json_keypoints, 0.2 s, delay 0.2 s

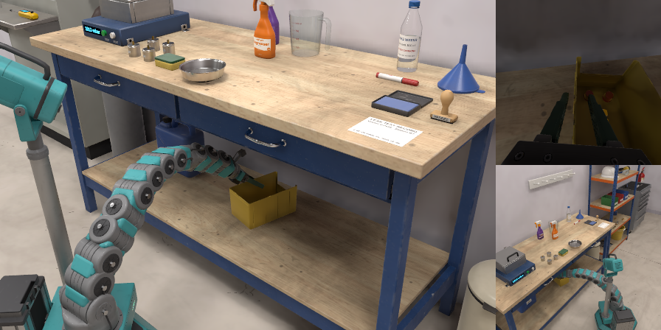R 596 671 102, 67 36 -64, 47 -88 0, 38. Camera 527 -1165 1194, 1 88 -48, 100 -3 -3
{"arm": {"points": [515.1, 627.4, 179.3, 582.4, 696.2, 102.0, 609.8, 645.4, 102.2]}}

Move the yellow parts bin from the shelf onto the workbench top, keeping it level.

{"arm": {"points": [515.2, 627.6, 179.3, 591.4, 679.8, 102.1, 600.9, 662.2, 102.2]}}
